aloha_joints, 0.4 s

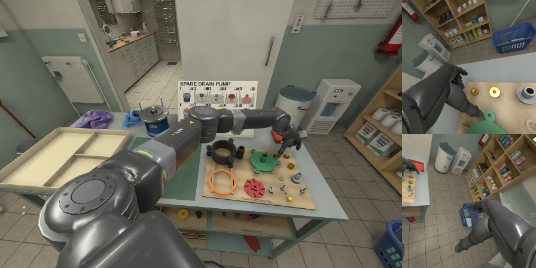R joints 6 125 29 106 116 -75 31, 378 -334 447, 0 0 -100, 100 0 0, 96, tips 15 -12 123, 21 106 124, 4 106 125, -13 107 122, -28 104 102. L joints 80 21 -89 51 87 -43 9, 672 105 46, -6 -15 -99, -92 39 0, 71, tips 15 11 123, 16 -105 124, 6 -44 77, -10 -40 66, -22 -39 59. Torso joints 315. Base. Head 45 40. Camera 64 59 565, 52 54 -66, 71 -71 -2
[1.400, 0.367, -1.548, 0.889, 1.525, -0.759, 0.153, 0.74, 0.015, 0.011, 0.123, 0.016, -0.105, 0.124, 0.006, -0.044, 0.077, -0.010, -0.040, 0.066, -0.022, -0.039, 0.059, 0.097, 2.184, 0.514, 1.851, 2.031, -1.302, 0.543, 1.00, 0.015, -0.012, 0.123, 0.021, 0.106, 0.124, 0.004, 0.106, 0.125, -0.013, 0.107, 0.122, -0.028, 0.104, 0.102, 0.315, 0.000, 0.000, 0.000, 0.787, 0.699]

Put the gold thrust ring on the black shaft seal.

[1.400, 0.367, -1.549, 0.889, 1.526, -0.759, 0.153, 0.69, 0.015, 0.005, 0.124, 0.015, -0.099, 0.125, 0.006, -0.044, 0.075, -0.010, -0.040, 0.066, -0.021, -0.039, 0.059, 0.097, 2.184, 0.514, 1.851, 2.031, -1.302, 0.543, 1.00, 0.015, -0.012, 0.123, 0.021, 0.106, 0.124, 0.004, 0.106, 0.125, -0.013, 0.107, 0.122, -0.028, 0.104, 0.102, 0.315, 0.000, 0.000, 0.000, 0.786, 0.698]
